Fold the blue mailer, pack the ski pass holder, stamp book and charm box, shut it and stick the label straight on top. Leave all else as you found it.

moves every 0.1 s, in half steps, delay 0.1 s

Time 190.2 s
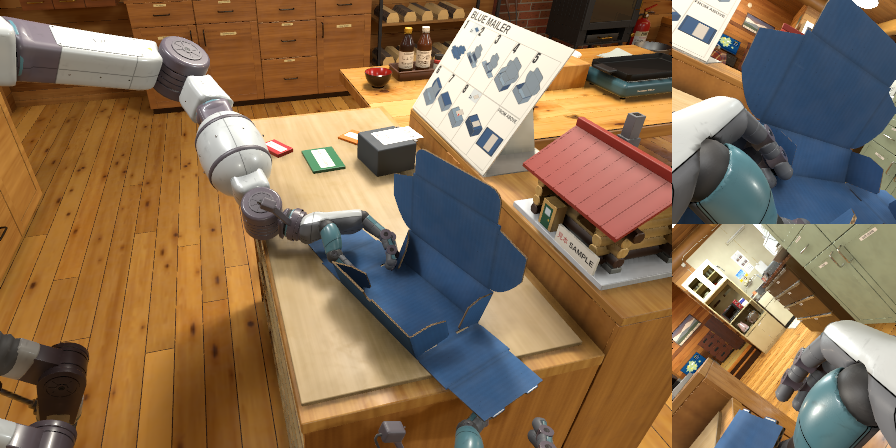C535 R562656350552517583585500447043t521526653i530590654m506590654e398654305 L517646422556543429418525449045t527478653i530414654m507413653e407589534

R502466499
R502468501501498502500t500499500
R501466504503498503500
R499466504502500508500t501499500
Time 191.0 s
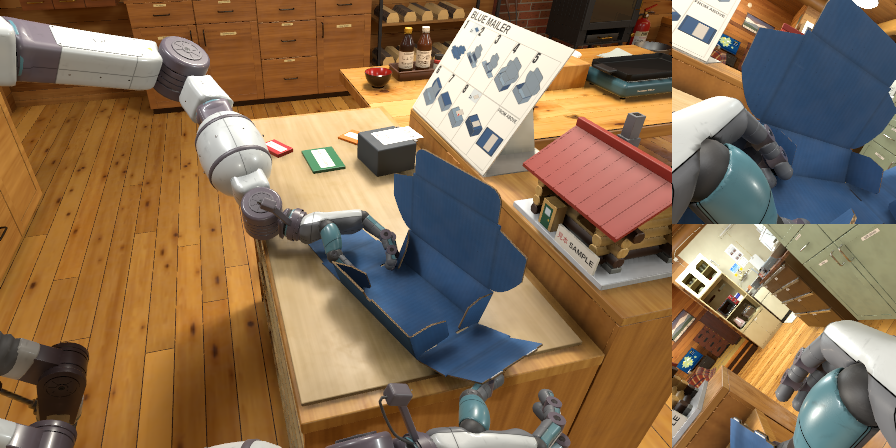C535 R561641352551519584585506447044t521526653i530590654m506590654e399656310 L517646422556543429418525449045t527478653i530414654m507413653e407589534

R494470516496498516500
R494470516494498516500
R493472519493498517500
R490476522493498517500
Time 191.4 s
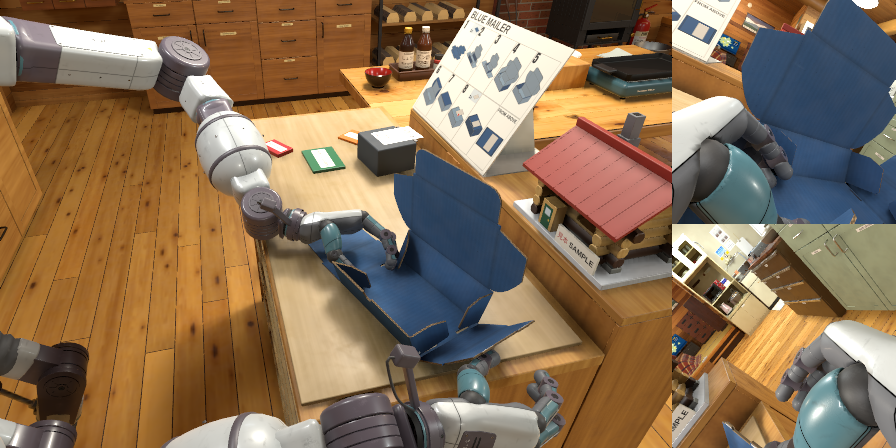C535 R559635355548527584584514448044t521526653i530590654m506590654e402656313 L517646422556543429418525449045t527478653i530414654m507413653e407589534

R489476524493498517500t502500500
R489480524491498519500
R489482524489498520500
R487484527489498520500
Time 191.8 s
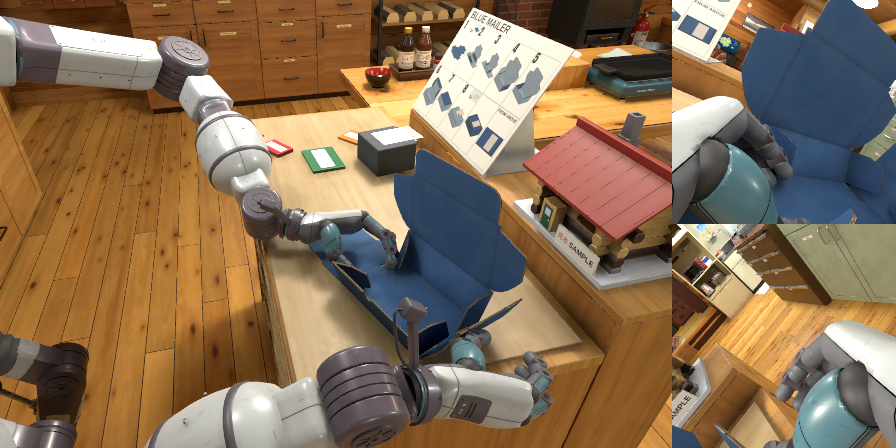C535 R556630360543537583583521448044t522526653i530590654m506590654e405654313 L517646422556543429418525449045t527478653i530414654m507413653e407589534

R483484528489500520500
R483486528491500517500t500499500
R483488528491500517500
R486492529491500517500
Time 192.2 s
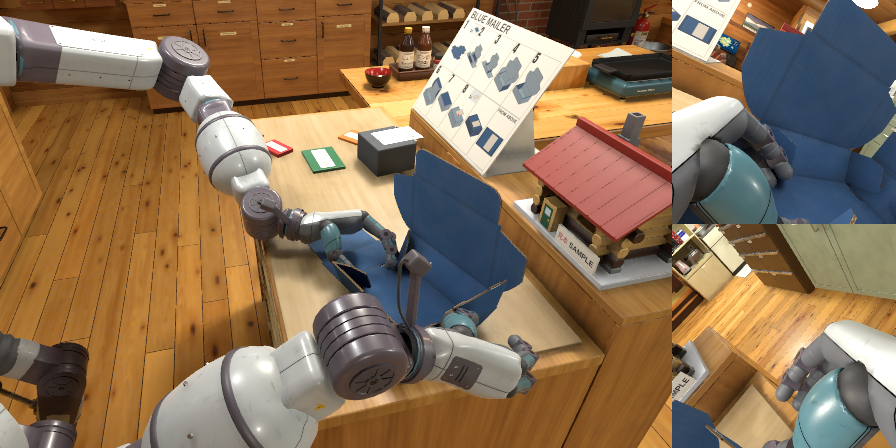C535 R552627365538547580579528446044t522526653i530590654m506590654e410651314 L517646422556543429418525449045t527478653i530414654m507413653e407589534

R488496522492502515500
R493498517495502510500
R497500509t499499501
R501502504499498502500
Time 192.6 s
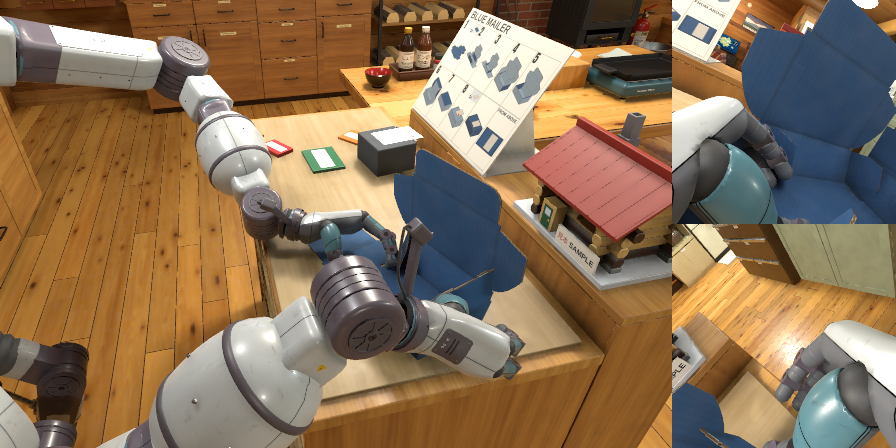C535 R549626369534554577576532443043t522526653i530590654m506590654e414649315 L517646422556543429418525449045t527478653i530414654m507413653e407589534

hold
hold
Rt499499500
R502502501
R499500504499500502500
